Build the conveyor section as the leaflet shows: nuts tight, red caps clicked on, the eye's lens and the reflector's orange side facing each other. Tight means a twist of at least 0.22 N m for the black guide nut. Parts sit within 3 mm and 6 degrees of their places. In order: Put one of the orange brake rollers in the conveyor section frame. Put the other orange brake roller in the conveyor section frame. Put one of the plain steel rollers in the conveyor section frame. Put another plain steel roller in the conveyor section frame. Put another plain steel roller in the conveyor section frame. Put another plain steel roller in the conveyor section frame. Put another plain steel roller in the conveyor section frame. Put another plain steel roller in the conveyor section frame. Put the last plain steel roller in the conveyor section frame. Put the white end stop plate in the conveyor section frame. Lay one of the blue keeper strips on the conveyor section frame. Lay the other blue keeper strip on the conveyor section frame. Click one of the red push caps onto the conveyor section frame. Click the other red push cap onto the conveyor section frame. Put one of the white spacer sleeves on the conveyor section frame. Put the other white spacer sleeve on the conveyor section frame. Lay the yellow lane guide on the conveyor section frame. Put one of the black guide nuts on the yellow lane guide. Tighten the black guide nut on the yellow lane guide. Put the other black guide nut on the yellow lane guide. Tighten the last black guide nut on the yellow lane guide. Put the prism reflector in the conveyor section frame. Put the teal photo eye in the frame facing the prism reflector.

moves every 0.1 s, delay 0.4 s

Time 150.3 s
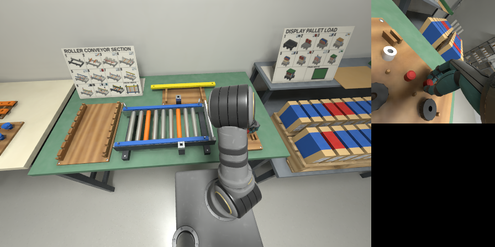C555 R583660348500600500600500507014t512525605i520552606m506551606e523557300

R500498500t502520493i498490497m500490496
R500491500t502518493
R498481500i498489496
R489468499
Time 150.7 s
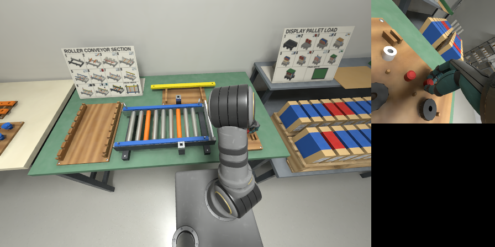C555 R583660348500600500600500507011t513528604i520552605m505550605e523557300

R477459496500499500500
R458457492500498500500
R443461488500498500500
R431469486500497500500
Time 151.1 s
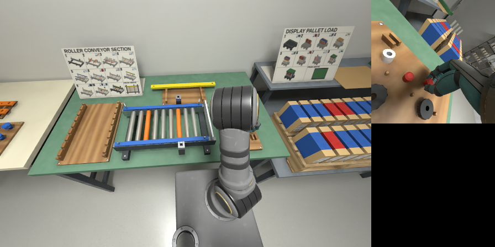C555 R583656348500600500600500507011t513528604i520552606m506550605e523556298

R426475485
R423480485499497500500
R422483485499497500500
R421486484499497500500
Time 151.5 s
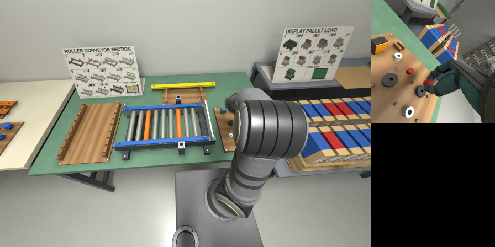C555 R569642345500600501600500509011t513528604i519552605m506550605e530548281

R420489484499497500500
R420491483
R419493484499497501500
R419495484499497501500
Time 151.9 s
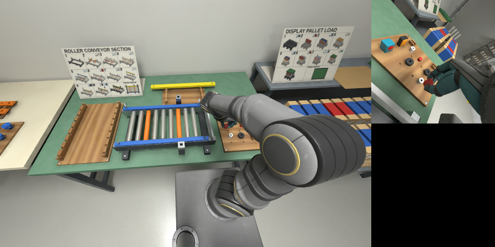C555 R547636341500600501599500512010t513528604i519552605m506550605e540547272

R419496484499497501500
R419498483499497501500e452509502
R419499483500497501500
R418500484500497501500
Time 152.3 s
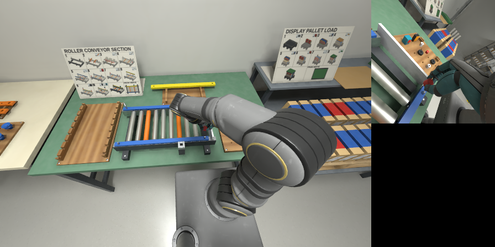C555 R521633336501600501599499515010t513528604i519552605m506550605e533547273

R419501484500497501500
R419503484499497501500
R420505484499497501500
R422507484499497501500t501519493m499491496
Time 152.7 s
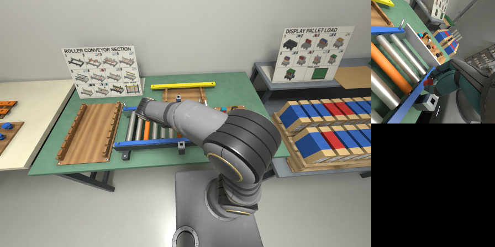C555 R491632330501600501598499519010t513528604i519552605m506550605e519549274

R427509485500497501500
R441511488
R458511492
R476509496499499501500
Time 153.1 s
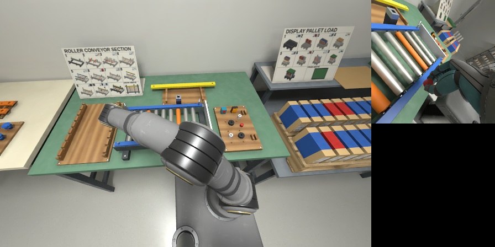C555 R464632325501600500598499522010t513528604i519552605m506550605e502557274

hold
hold
R500500500
hold
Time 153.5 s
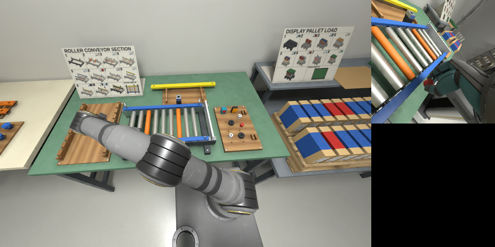C555 R445635321501600501597499524010t513528604i519552605m505550605e488568276

hold
B501504500
B503516500
B506533500
B509545500
B509549500
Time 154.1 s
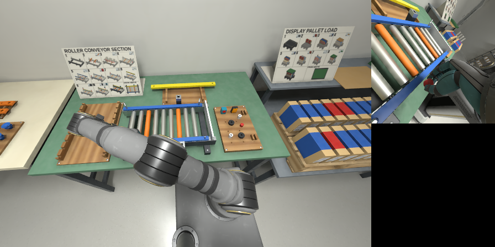C555 R443636320500600500597500525010t513528604i519552605m505550605e486570276

B508544500
B506531500
hold
Rt500519493
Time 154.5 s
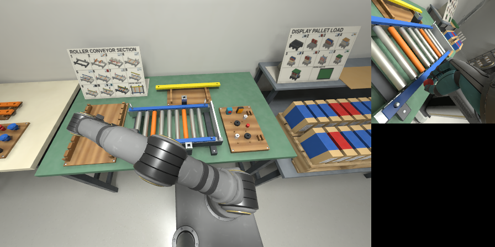C555 R443636320500600500597500525010t513528604i519552605m505550605e483570277

hold
hold
hold
hold
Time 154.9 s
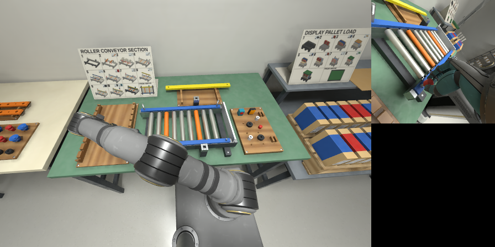C555 R444636320500600500597500525010t513528604i519552605m505550605e488570276

R501501500
R501507500501500500500
R501514500
R502517500
